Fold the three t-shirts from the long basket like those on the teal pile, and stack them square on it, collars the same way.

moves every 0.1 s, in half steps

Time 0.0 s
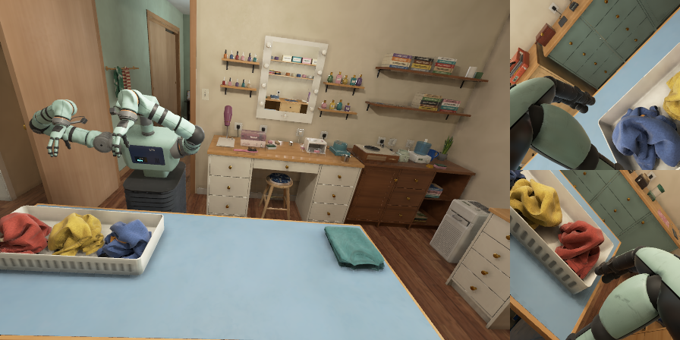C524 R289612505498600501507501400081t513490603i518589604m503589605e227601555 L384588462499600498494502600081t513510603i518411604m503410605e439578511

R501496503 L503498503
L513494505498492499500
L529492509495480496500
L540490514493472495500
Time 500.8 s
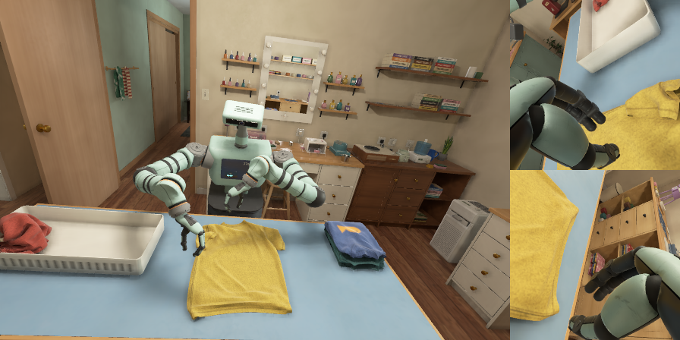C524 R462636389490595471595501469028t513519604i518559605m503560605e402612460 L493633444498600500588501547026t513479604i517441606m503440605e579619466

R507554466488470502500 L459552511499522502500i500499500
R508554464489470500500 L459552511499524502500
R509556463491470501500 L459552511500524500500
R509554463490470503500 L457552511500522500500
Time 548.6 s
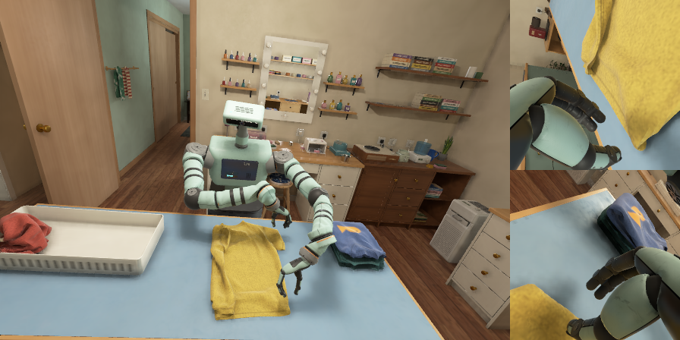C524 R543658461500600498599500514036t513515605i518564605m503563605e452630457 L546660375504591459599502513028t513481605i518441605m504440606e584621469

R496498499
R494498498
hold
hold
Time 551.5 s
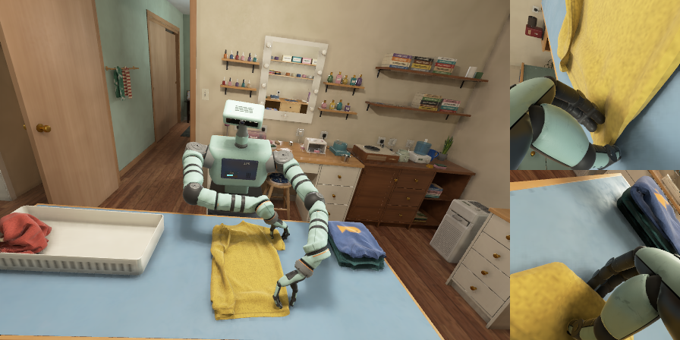C524 R543675461499600499599501515034t513516604i518563605m503562605e451623456 L545674375504591458599502513025t513479604i517442605m504442605e581628469

Rt502524494i500485497m500492498 Lt500498500i501501500m500502500
R499500502t504537486i499477493m501488496 Lt500494499i500503500m500501500
Rt504532486i499480493m501488496 Lt501488497i500508499m500504499
Rt502514494i500490497m500492498 Lt502482494i500512497m500506498
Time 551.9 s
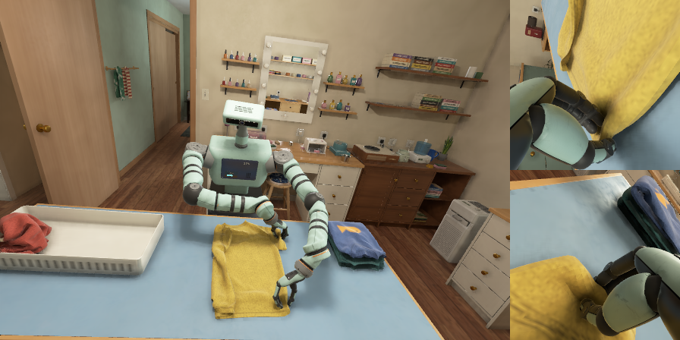C524 R543675461499600499599501515001t514537600i517550602m504551602e451624456 L545674375504591458599502513011t513470602i517447604m504445604e581628469

Rt501506498i500494499m500496500 Lt501489497i500508498
Rt500504499i500494499m500498501 Lt501488495i500510497m500506498
Rt499497501i500499500m500501501 Lt501492497i500507498m500504499
Rt499491504i501505502m500504502 Lt501489495i500509497m500504499
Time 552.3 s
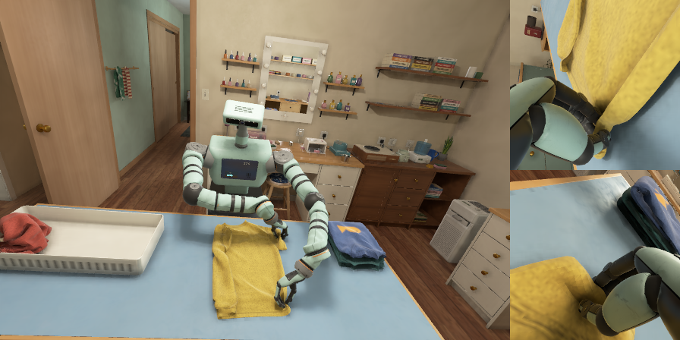C524 R543675461499600499599501515003t514535601i517550604m504551604e451624456 L545674375504591459599502513000t514464601i517451603m504451603e581628469

Rt499496503i500502501m500502501 Lt503481490i500515493m500506498
Rt500502500i500499500m500499500 Lt502482491i499515494
Rt500505499i500496499m500497499 Lt501485493i499513495m500504499
Rt501507498i500495499m500496499 Lt502482491i498515494m500504499
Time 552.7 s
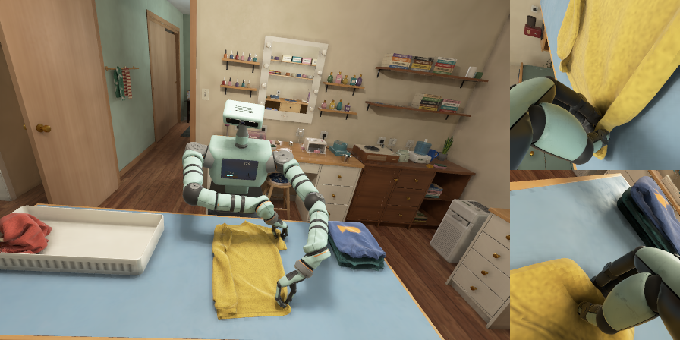C524 R543675461499600499599501515003t513535602i518550604m504551604e451624456 L545674375504591459599501513000t514463601i517451604m503454602e581628469

Rt502517493i500489496m500494498 Lt504476487i500520491m500507498
Rt504527484i499481491m500490496 Lt503477487
Rt504526485i499482492 Lt503478488i500519492
Rt504526484i498480491m500490496 Lt504475485i500522490m501507497
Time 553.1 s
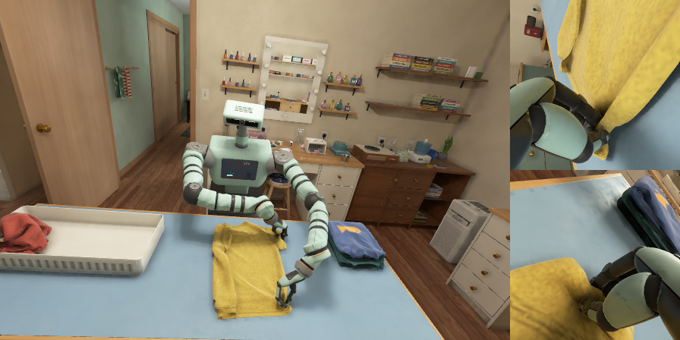C524 R543675461499600499599501515000t513538602i517550604m503548603e451624456 L545674375504591459599501513000t513463601i516451604m503455603e581628469

Rt505529481i499478489m501490495 Lt505471482i500524488m501508496
Rt505530480i500476488m501489495 Lt505470481i500525487m501509496
Lt505469480
Li499526486m501509495
Rt505531479i499476487m501489494 Lt505469479
